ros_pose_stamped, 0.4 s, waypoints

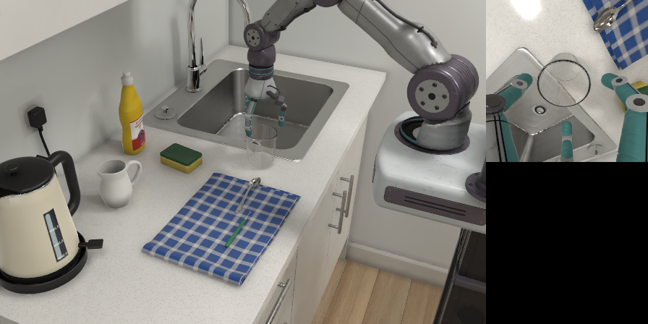R 470 -111 120, -1 0 -100, 92 38 -1, 92, tips 0 -53 123, 45 26 123, -45 26 123. Camera 38 1003 781, 33 -77 -55, -92 -40 1
pose: {position: {x: 0.4704, y: -0.1113, z: 0.1201}, orientation: {x: -0.556, y: -0.831, z: 0.002, w: 0.005}}
gripper: {position: 0.0915}
thumb: {thumb_x: 0.0000, thumb_y: -0.0527, thumb_z: 0.1231}
index: {index_x: 0.0455, index_y: 0.0262, index_z: 0.1231}
middle: {middle_x: -0.0452, middle_y: 0.0261, middle_z: 0.1230}

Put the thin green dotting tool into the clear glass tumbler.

pose: {position: {x: 0.4610, y: -0.0581, z: 0.1248}, orientation: {x: -0.587, y: -0.810, z: 0.003, w: 0.006}}
gripper: {position: 0.0556}
thumb: {thumb_x: 0.0000, thumb_y: -0.0360, thumb_z: 0.1179}
index: {index_x: 0.0273, index_y: 0.0159, index_z: 0.1131}
middle: {middle_x: -0.0275, middle_y: 0.0158, middle_z: 0.1130}
